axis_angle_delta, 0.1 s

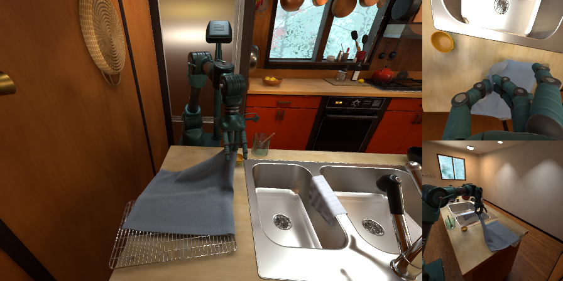R 562 256 1126, 12 5 -99, 97 19 12, 0, tips 0 -13 145, 35 78 145, 12 6 147, -12 6 148, -35 78 145. Camera 1212 213 1552, -85 -5 -52, -7 100 0

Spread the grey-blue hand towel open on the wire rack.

position: -3.6 0.8 -1.3; rotation: -0.36 0.93 0.01 2.9; gripper: 0.0; thumb: 0.0 1.5 -0.7; index: 0.0 -0.1 0.1; middle: 0.0 -1.2 -0.6; ring: 0.0 -1.3 -0.6; little: 0.0 0.0 0.0
